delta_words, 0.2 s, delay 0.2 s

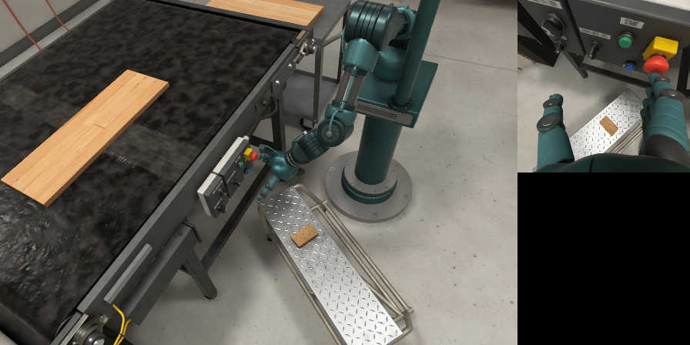R -71 969 713, -64 76 12, 18 0 98, 126, tips 0 -77 144, 35 74 147, 12 74 147, -12 74 147, -35 74 147. Camera 1715, -8 79 60, 100 10 0

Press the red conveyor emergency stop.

R right 60 up 18 near 34 ccw 1t500500500i500501500m500500500r500500500l500499500
